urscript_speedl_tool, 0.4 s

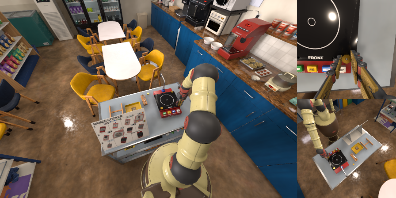R 314 913 620, 0 100 1, 96 0 29, 25. Base. Head -19 53. Camera 1015, 0 80 60, 100 0 0

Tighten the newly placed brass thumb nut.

speedl(in_tool([0.001, -0.001, 0.000, 0.01, 0.01, 0.60]), a=5)
rq_move(226)
set_base([0.000, 0.000, 0.000])
set_head([0.00, 0.00])
